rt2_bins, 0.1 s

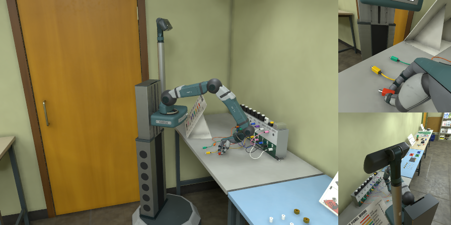R 445 -64 13, -35 -42 -84, -76 65 0, 0, tips 16 36 123, 16 58 124, 7 44 67. Base. Camera 742 -1708 812, -36 89 -30, 93 36 -3

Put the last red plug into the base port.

0 128 129 130 128 128 128 255 127 127 129 127 130 129 128 128 127 128 128 128
